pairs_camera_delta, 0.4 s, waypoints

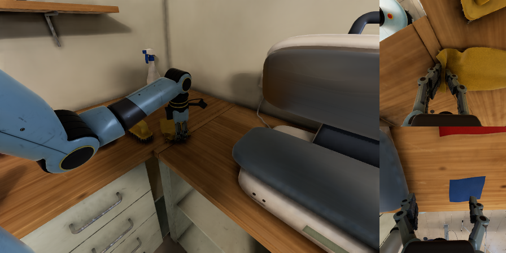R 580 271 101, 0 83 56, 72 39 -57, 104. L -40 42 617, -2 79 62, -33 -59 74, 5. Camera 390, 0 -83 -56

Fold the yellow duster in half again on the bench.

R: position x=+0 y=+0 z=+1 | L: position x=-3 y=-11 z=+2 rotation rx=-1.7 ry=+0.4 rz=-0.6 grip=-5
